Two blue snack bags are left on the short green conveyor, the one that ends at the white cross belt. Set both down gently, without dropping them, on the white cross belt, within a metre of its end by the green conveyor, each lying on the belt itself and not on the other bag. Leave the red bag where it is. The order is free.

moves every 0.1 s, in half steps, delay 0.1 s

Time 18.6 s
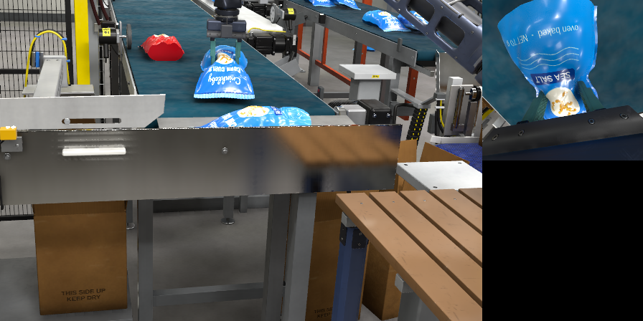C519 R491592718500600500600500504058e566504622

R500492500500500500490
R500496500500500500490
R500500500500500500490
R500500500500500500490
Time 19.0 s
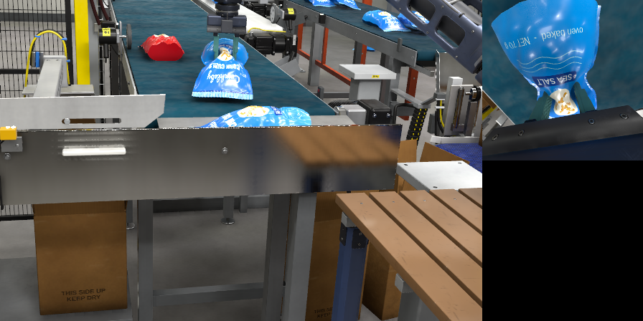C519 R492589718500600500600500504041e566504622

R500500500500500500490
R500498500500500500490
R500498500500500500490
R500498500500500500490
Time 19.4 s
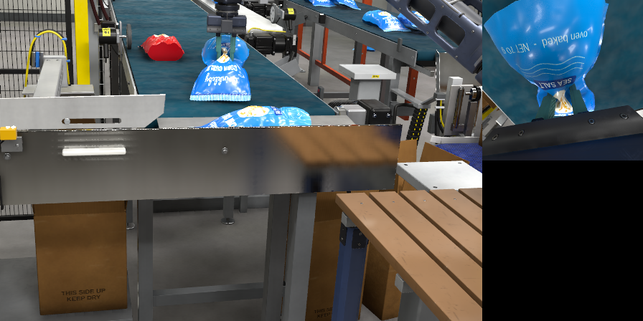C519 R492590718500600500600500504026e566504622

R500500500500500500490
R500500500500500500490
R500500500500500500492
R500498500500500500496
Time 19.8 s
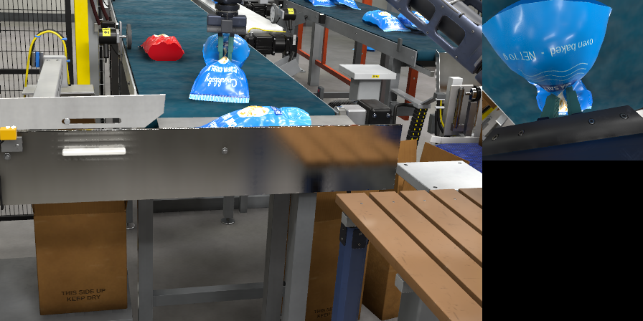C519 R492590718500600500600500504014e566504622

R498476496500500500497
R495444492
R485416471500504500496
R471404444500510500500
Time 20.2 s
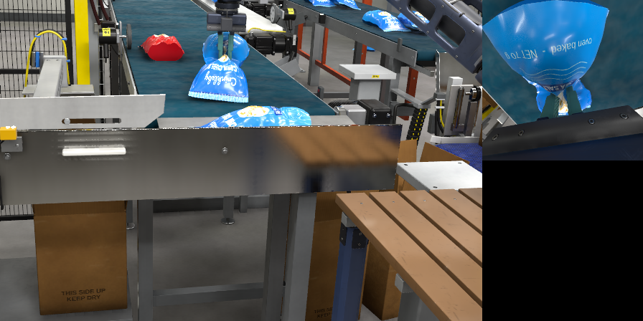C519 R491587718500600500600500504015e567503621

R454416414500520500497
R442440391500532500500e477450418
R435464375500540500496
R432484369500544500500
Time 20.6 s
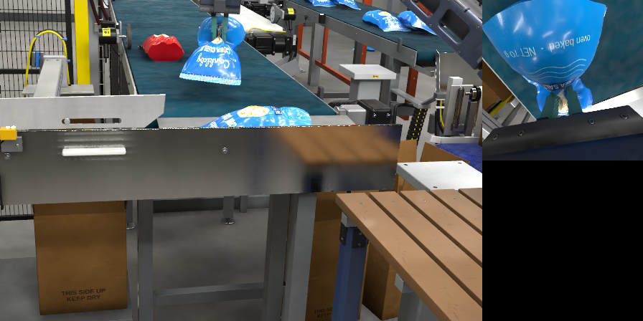C519 R485574707500600500600500495016e566496613

R432492365500546500496
R432496365500546500496
R430498364500546500500
R430500366500546500500
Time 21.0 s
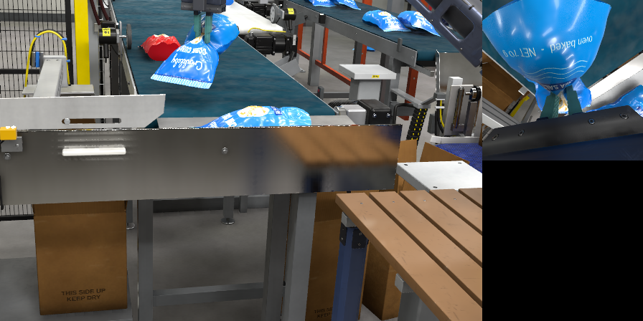C519 R475572687500600500596500471016e561490599

R430498364498546500500
R430498366498546500496
R430500366500546500496
R430500364500546500500
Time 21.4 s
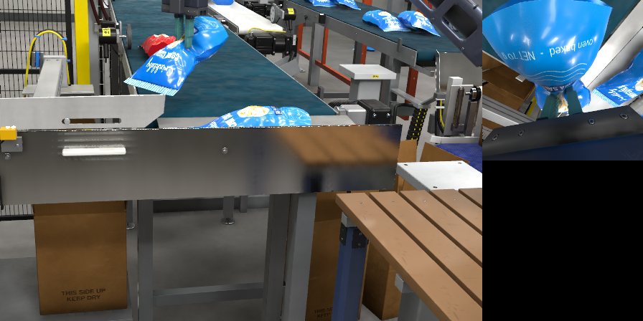C519 R464572666500600500586500448016e557487586

R430498364500548500500
R430498366500548500500
R430500366500546500500
R430500366500546500500
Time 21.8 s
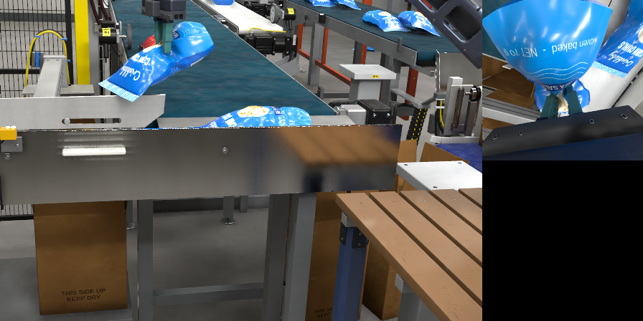C519 R453572645500600500570500428016e553486573

R430500366500546500500e467518421
R430500364500546500500
R430504366500546500500
R430512366500546500500
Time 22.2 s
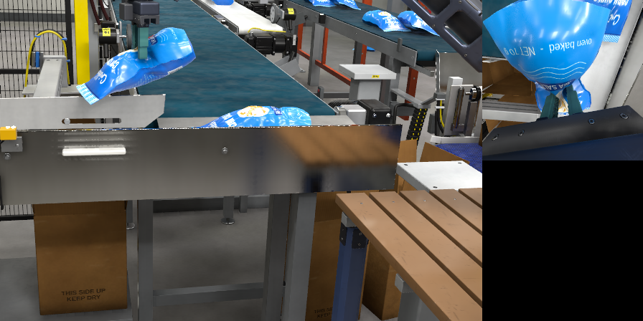C519 R442572624500600500550500413016e548489561

R435536375500542500500
R442564387500536500500
R454594410500526500500
R468618437
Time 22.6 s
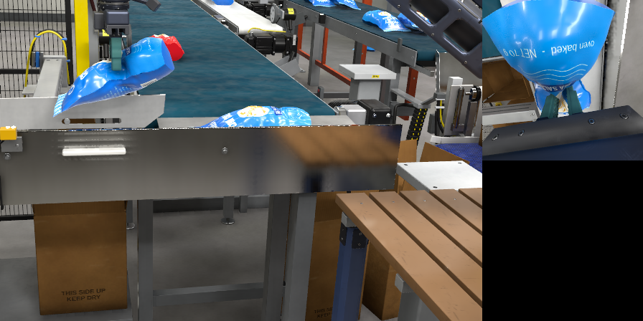C519 R432576604500600500528500404016e542494551

R481624462
R490616481
R495596492
R500576498
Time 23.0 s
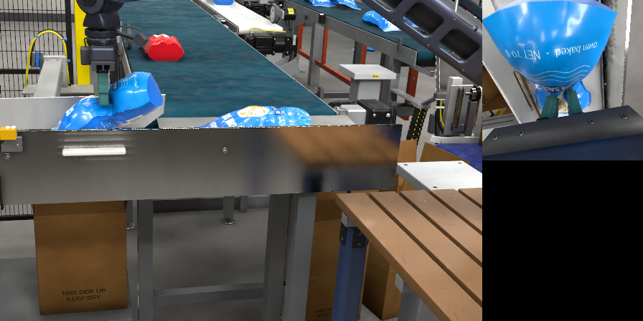C519 R427594596500600500522500402016e537501547

R502560500
R500548500500500500539
R500538500
R500522500500502500540
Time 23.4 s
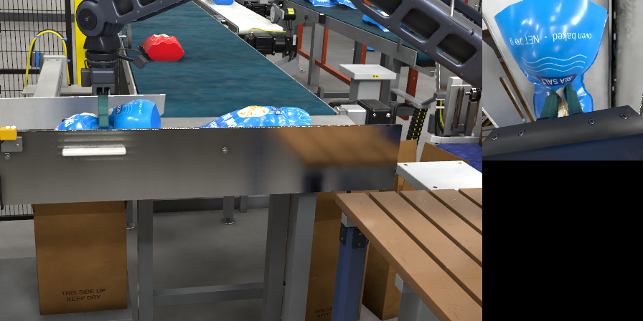C519 R427605596500600500522500402016e535505547

R500508502500502500540
R500498500500500500540
R498490500500500500540
R498486500500500500534
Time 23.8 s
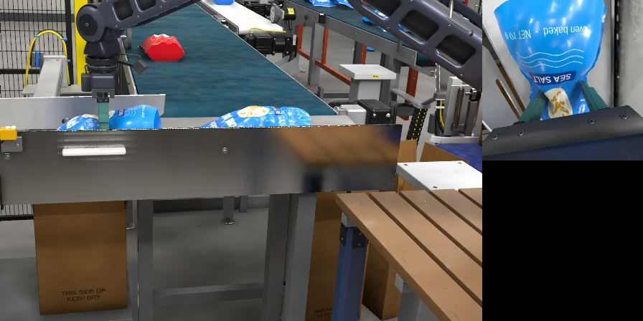C519 R428607596500600500521500402076e535505547

R500486500
R500490500
hold
hold
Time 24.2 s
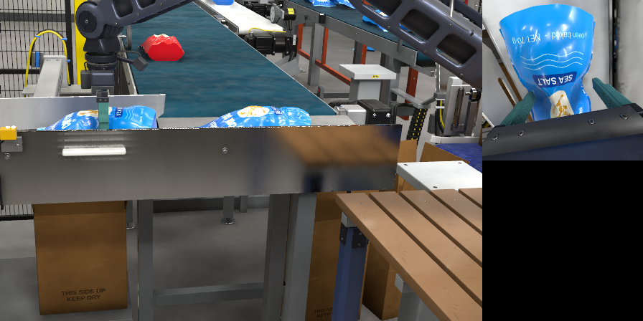C519 R427605595500600500521500402110e535505546

hold
hold
hold
R500472500
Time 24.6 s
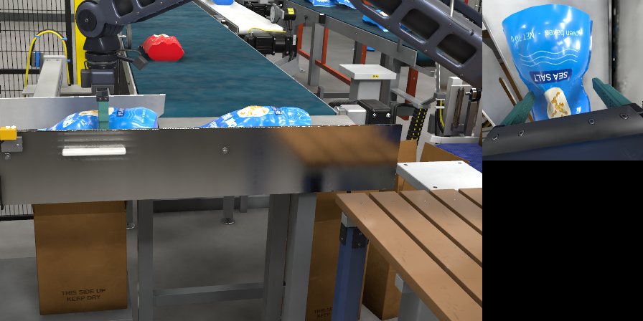C519 R427605596500600500521500402110e535505547

R500440500
R500400500e520466494
R500374500e526460496
R500358500e528458500
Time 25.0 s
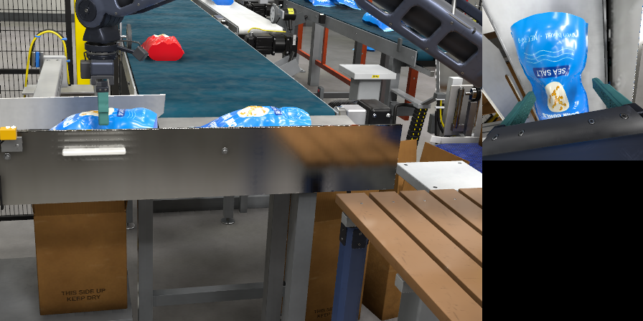C519 R427598596500600500521500402110e537502546

R500356500e526460504
R500370500e523468506
R500392500e517476507
R502430500e510486505
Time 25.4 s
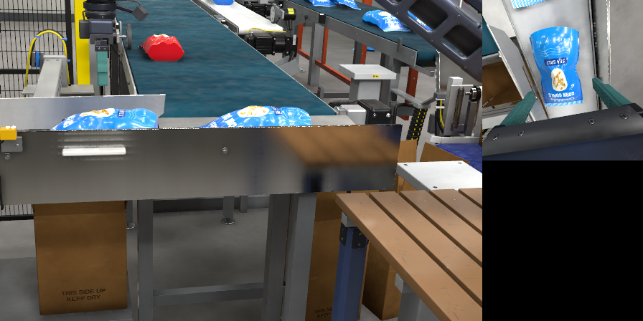C519 R427576596500600500521500402110e541496547

Re506492501
R500484500
hold
hold
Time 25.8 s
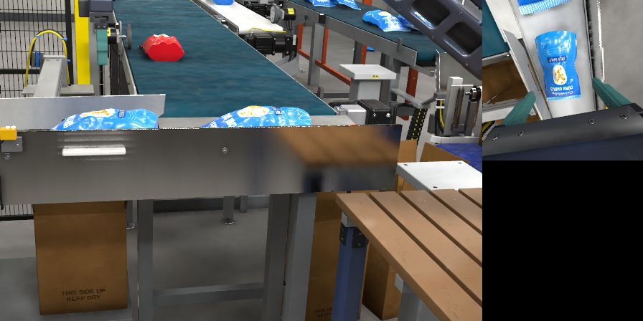C519 R427567596500600500521500402110e542494547

hold
hold
hold
hold
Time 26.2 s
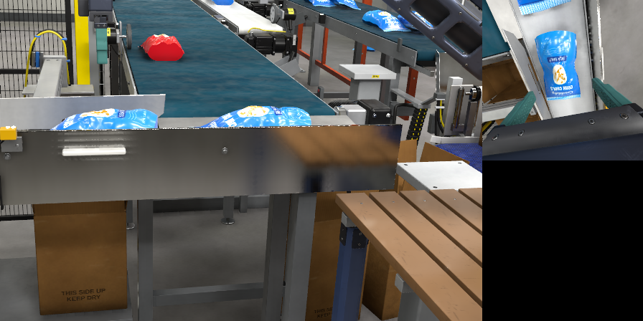C519 R427567596500600500521500402110e542494547

hold
hold
hold
hold
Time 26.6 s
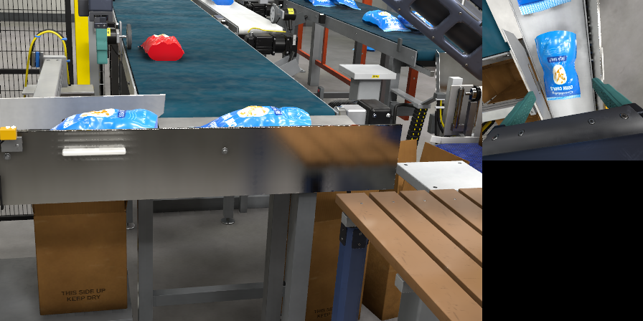C519 R427567596500600500521500402110e542494547

done
